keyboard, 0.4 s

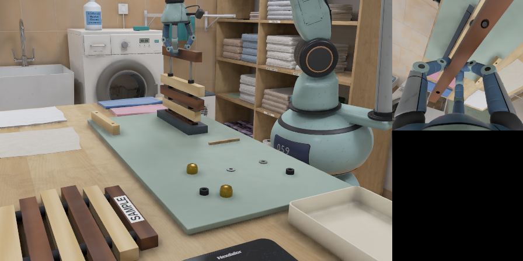R -56 110 1282, 6 100 2, -89 6 -44, 15, tips 0 -24 147, 7 9 142, -7 9 142. Base. Camera 363, 0 28 96, 100 -1 0

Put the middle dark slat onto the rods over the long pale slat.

> f46 s1 x15 middle -1 0 0
